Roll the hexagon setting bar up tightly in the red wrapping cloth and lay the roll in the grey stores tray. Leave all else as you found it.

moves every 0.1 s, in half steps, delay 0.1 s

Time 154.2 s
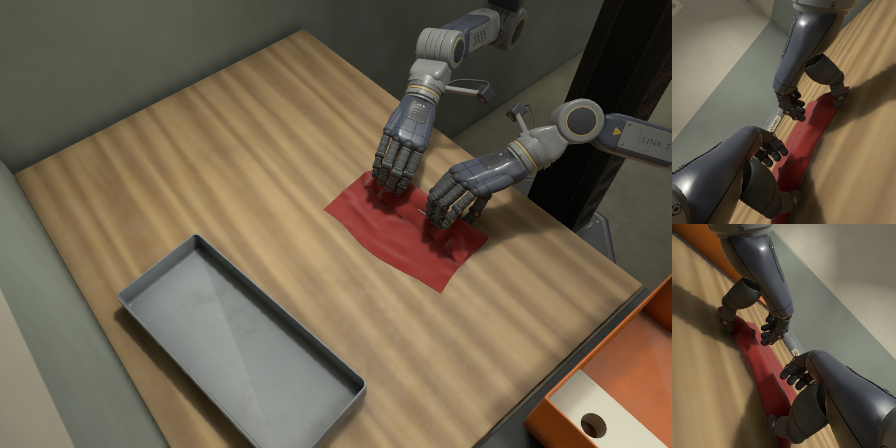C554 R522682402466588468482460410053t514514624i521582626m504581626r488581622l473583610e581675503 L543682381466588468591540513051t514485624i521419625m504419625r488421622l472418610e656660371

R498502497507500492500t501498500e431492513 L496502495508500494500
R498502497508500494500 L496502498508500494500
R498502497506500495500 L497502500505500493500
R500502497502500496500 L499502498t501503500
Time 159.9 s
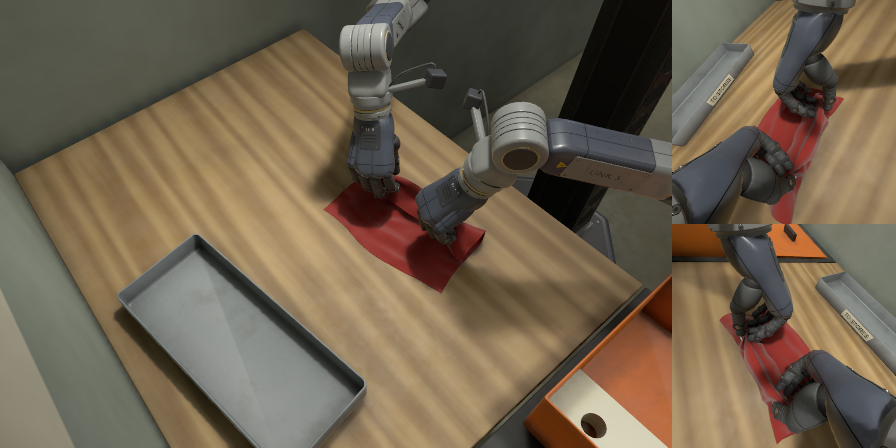C554 R519678400526593524478530407015t515531624i521561625m504561625r488556622l472558609e526650483 L540678378526593524594470515005t515465624i521445625m504445625r488450622l472449609e626641353

R505494503493500508500t500482500i500519500m500517500r500522500l499520500 L502496503493498508500t500521500i500475500m500475500r499471500l500471500
R505494503492500509500m500514500r500516499l500514500e501504514 L504494502492500509500r501477499l501480499
R504494502490500510500r500510499l501511499 L505494503490500510500r501487499
R502496503490500510500 L504496505490500510500r501495499l502494499
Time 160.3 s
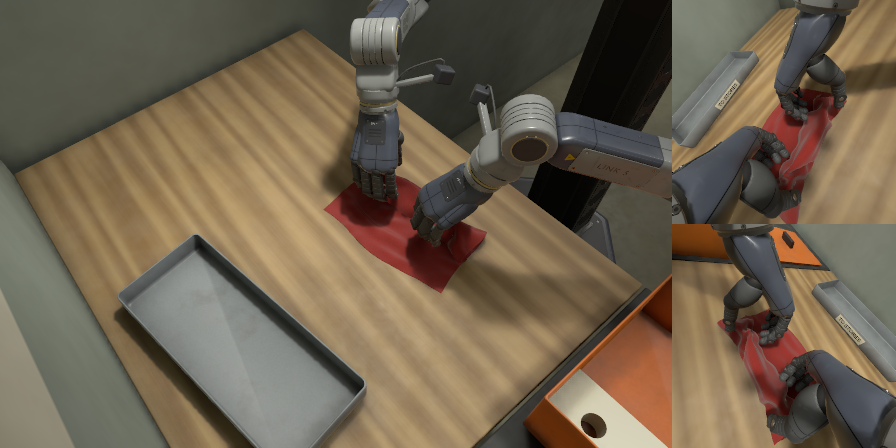C554 R520677400520596519476523406051t515514624i521580626m504579626r487579622l471579610e527651486 L540677378520596519596477517050t515486625i521420625m504421626r487421622l471421610e628642353

R504498502492500509500l501504499 L502498503492500509500
R504498502492500509500 L502498503492500509500r500499500e510500500
R504496502490500510500 L502498503490500510500l500499500
R505498503490498510500 L502498503490498510500
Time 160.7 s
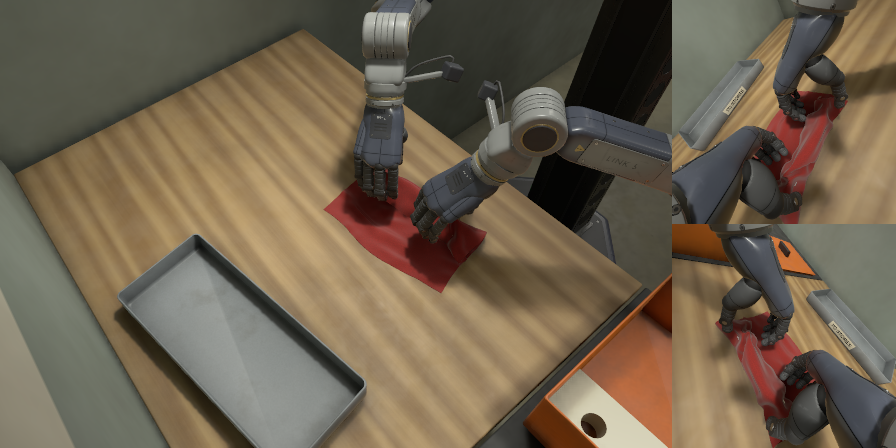C554 R520677400513598512475515404054t515512624i521581626m504581626r487582621l472584609e528654489 L540677378513598512597485518053t515488625i521419625m504419626r488418621l473416609e631643353

R504500505492498509500 L504500505492498509500
R502500503492500509500 L504500505492500509500
R504500502490500510500 L502500503490500510500
R505500503492500509500 L502502503490500510500
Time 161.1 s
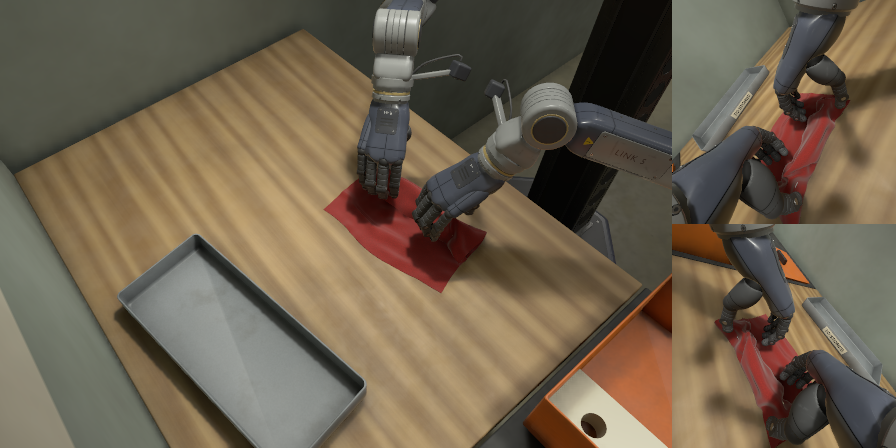C554 R520677400505600505475506403054t515512624i521581626m504581626r487582621l472584609e531657492 L540677379505600505598494520053t515488625i521419625m504419626r487418622l472416609e634645354

R504500502493500508500 L502502503492500506500
R501502502495500507500 L502502503495500504500
R501500502
hold
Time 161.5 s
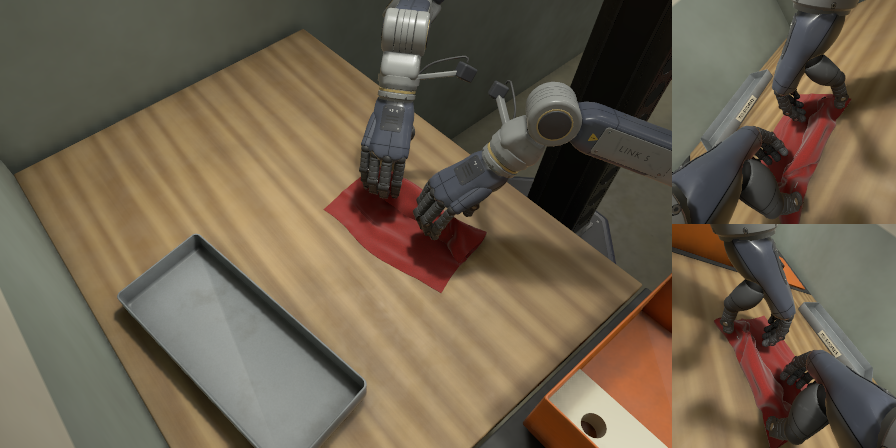C554 R520677400500600500475500403054t515512624i521581626m504581626r487582621l472584609e534659495 L540677379500600500598499520053t515488625i521419625m504419626r487418622l472416609e637647356

hold
L501498502
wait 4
R510492510t500498501i500502500m500502500r500502500l500502500 L509492508t500502500i500498500m500497500r500498500l500498500
R519486518 L516486518
R522486521t500499500 L521486524
